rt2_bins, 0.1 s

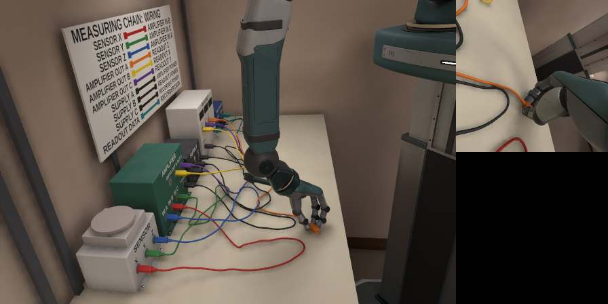R 326 -56 16, -3 23 -97, -100 -10 0, 8, tips 16 38 123, 23 60 125, 4 60 124. Base. Camera 751 503 567, -34 -83 -44, -91 41 -9

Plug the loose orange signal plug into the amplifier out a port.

0 128 127 131 128 128 128 255 128 128 128 128 128 128 128 128 128 128 128 128
